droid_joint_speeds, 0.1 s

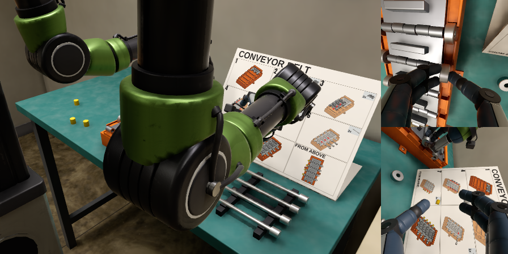R joints -4 -14 105 30 -81 -35, 468 -48 1002, 60 70 -39, 50 5 87, 46, tips 0 -32 145, 12 31 146, -12 31 146. L joints -4 4 90 24 -92 95, 489 182 933, 0 27 -96, -1 -96 -27, 9, tips 0 13 145, 12 -13 146, -12 -14 146. Torso joints 812. Base. Camera -155 -415 1379, 65 57 -50, 66 -75 0

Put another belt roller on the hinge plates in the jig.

[0.00, 0.00, 0.00, 0.00, 0.00, 0.00, 0.64, 0.000, 0.000, 0.000, 0.000, 0.000, 0.000, 0.000, 0.000, 0.000, -0.01, 0.01, -0.04, 0.00, 0.03, 0.00, 1.00, 0.000, 0.000, 0.000, 0.000, 0.000, 0.000, 0.000, 0.000, 0.000, 0.000, 0.000, 0.000, 0.00]
